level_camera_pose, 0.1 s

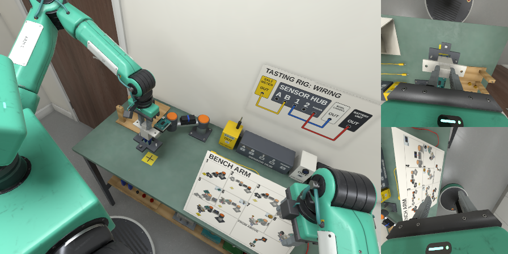R 289 513 139, -1 100 -1, -13 -1 -99, 70. L -119 623 533, 0 100 0, -84 0 55, 26. Base. Camera 880, 8 76 65, 99 -10 0
R572628285499600499487499401070 L470656383500600500416500555026 B500500500

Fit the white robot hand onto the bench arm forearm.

L470660383500600500416500555000
